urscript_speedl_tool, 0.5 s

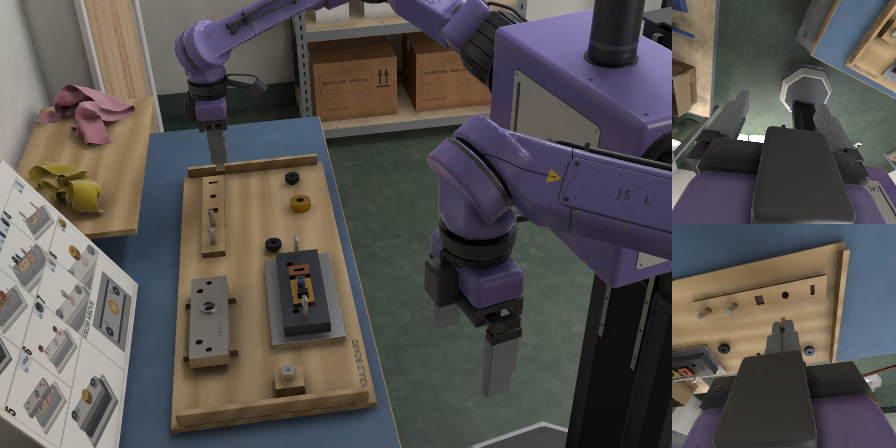R -251 721 1280, 0 100 0, -13 0 99, 5. L 107 568 594, 0 100 0, -35 0 94, 94. Base. Camera 837, -3 57 82, 100 5 0

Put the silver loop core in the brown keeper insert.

speedl(in_tool([-0.081, -0.211, -0.040, 0.00, 0.00, 0.00]), a=5) # right
rq_move(255) # right
speedl(in_tool([0.000, 0.000, 0.000, 0.00, 0.00, 0.00]), a=5) # left
rq_move(0) # left
set_base([0.000, 0.000, 0.000])
